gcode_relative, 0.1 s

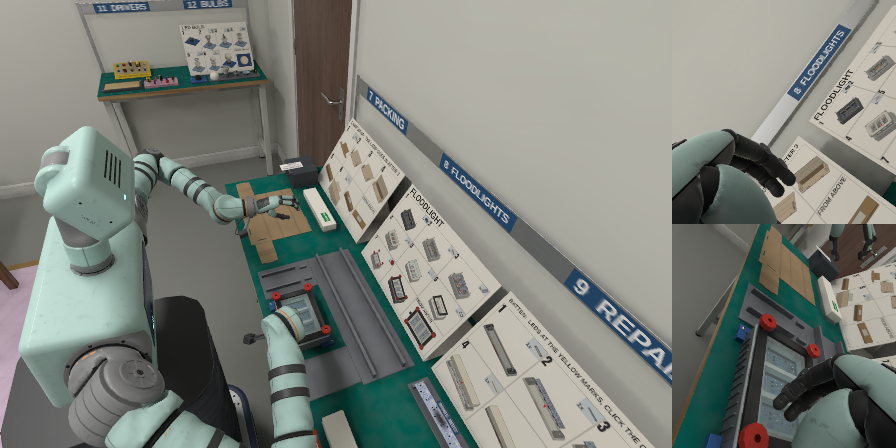R 379 -74 83, 0 -2 -100, 46 89 -2, 37, tips 12 15 104, 17 64 105, 3 64 105. L 499 288 168, 77 0 -64, -63 17 -76, 37, tips 13 -14 105, 18 -63 105, 3 -64 105. Base. Camera 268 -573 920, 30 68 -67, 93 -38 4

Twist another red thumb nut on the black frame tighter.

T1 G91 G1 X0.1 Y13.7 Z0.3 A0.0 B-0.3 C4.3 S36.7
T2 G91 G1 X0.0 Y0.0 Z0.0 A0.0 B0.0 C0.0 S36.5
